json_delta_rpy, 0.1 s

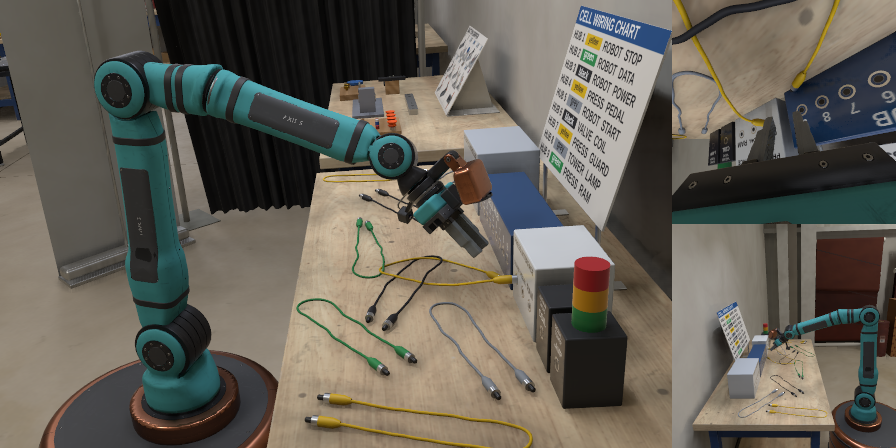R 748 -167 81, 65 -28 -70, 40 92 0, 25. Base. Camera 674 -1350 608, -14 92 -37, 99 12 -8

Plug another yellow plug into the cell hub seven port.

{"arm": {"position": {"x": -0.4, "y": 10.4, "z": -1.1}, "rotation": {"roll": -0.3, "pitch": -0.1, "yaw": -3.8}}}
